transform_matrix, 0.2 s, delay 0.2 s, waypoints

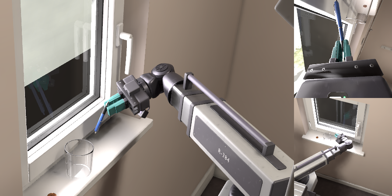R 529 -161 172, 53 77 -36, -83 40 -38, 8. Camera -55 885 863, 36 -80 -48, -89 -45 8
matrix: 0.150 -0.835 0.529 0.529 -0.497 0.399 0.770 -0.161 -0.854 -0.379 -0.355 0.172; gripper: 0.008

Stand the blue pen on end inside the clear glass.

matrix: 0.079 -0.949 0.304 0.537 -0.183 0.286 0.941 -0.124 -0.980 -0.130 -0.151 0.208; gripper: 0.007
